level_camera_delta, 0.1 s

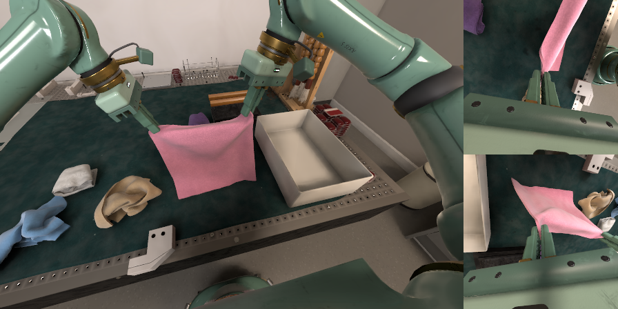R 39 221 329, -32 95 -8, -73 -29 -61, 4. L -198 255 309, 29 95 8, 27 -1 -96, 4. Base. Camera 1291, 0 76 65, 100 0 0

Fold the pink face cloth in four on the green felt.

R498490502505483502502 L497485494501501498499 B500500500
